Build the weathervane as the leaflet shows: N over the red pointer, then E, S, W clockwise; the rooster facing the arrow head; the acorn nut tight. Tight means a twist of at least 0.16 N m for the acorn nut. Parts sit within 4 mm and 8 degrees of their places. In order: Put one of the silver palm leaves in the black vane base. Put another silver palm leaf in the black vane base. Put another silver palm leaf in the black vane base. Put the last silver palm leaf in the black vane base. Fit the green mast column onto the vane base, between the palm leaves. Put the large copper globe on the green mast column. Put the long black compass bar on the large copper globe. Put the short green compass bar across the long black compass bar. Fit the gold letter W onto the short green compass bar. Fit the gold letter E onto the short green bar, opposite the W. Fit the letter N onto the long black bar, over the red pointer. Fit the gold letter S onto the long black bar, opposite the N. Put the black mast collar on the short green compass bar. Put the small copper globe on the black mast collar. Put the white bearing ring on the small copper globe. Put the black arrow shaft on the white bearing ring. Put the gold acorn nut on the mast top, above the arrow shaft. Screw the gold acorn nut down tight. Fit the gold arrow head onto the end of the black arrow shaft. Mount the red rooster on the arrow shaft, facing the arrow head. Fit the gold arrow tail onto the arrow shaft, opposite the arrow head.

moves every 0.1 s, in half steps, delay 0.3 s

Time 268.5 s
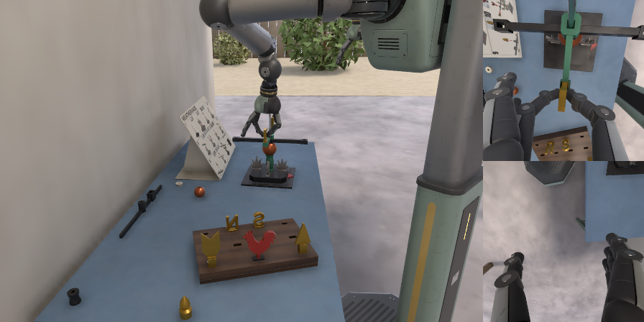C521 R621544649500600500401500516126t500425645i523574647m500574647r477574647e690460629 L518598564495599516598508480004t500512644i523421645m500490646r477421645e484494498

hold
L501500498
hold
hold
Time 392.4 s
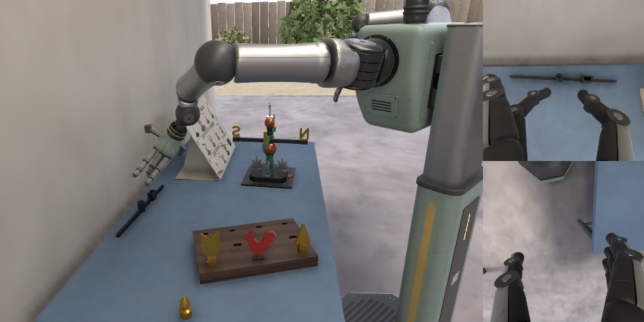C521 R621584649500600500401500516126t500425645i523574647m500574647r477574647e690499629 L419619525444582507520505598043t500532645i523402633m500472646r477400631e483525459

L475540501502500501500i500496496
L487524502
L496512501
Li500496496
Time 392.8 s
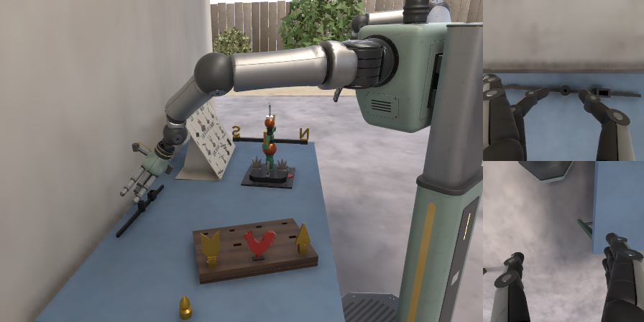C521 R621584649500600500401500516126t500425645i523574647m500574647r477574647e690499629 L410631524444582507519505598047t500534645i523402633m500469646r477400631e482530463

hold
hold
hold
Li500496496
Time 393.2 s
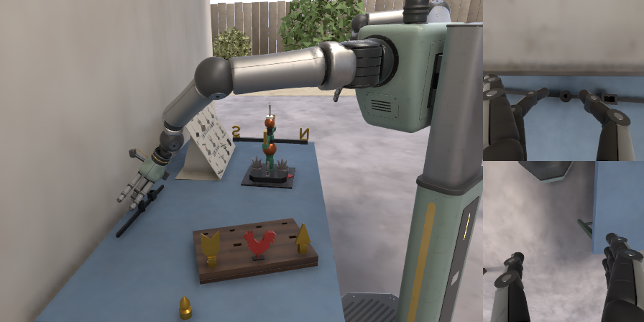C521 R621584649500600500401500516126t500425645i523574647m500574647r477574647e690499629 L408635524443582507519505598047t500534645i523402633m500469646r477400631e482532465

L502498501
L501498503
hold
Li500496496
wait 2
L503500499t500499500i500495495
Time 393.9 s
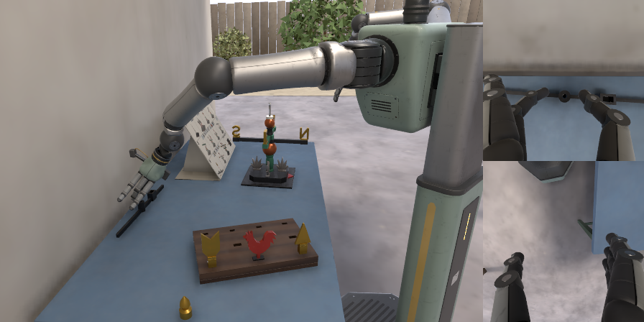C521 R621584649500600500401500516126t500425645i523574647m500574647r477574647e690499629 L408635525443582507519505598047t500534645i523403634m500469646r477400631e482532466

L503506499
L503508499
L503508499t500498500m500501500r500498498
L503510499t500497500i500496496m500504500
L503510499t500493498i500498498m500511498r500501500
L503510499t500498500i500495496m500501500r500497497
